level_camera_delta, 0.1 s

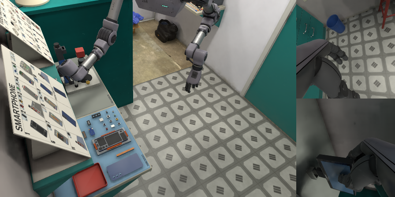R -548 888 952, -35 71 61, -87 0 -50, 8, tips 15 34 124, 21 58 125, 5 57 125, -12 42 56, -28 39 51. L 337 957 1024, 24 94 25, 48 -34 81, 79, tips 15 0 124, 25 -93 125, 5 -94 126, -11 -40 66, -27 -38 59. Base. Camera 1857, 4 73 68, 100 -5 0

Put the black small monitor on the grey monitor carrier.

R522499471497493497492t504528487i499485494m500485493r500500501l500500501 L500500500500500500501t500500500i500499500m500500500r500499499l500500500 B500500500
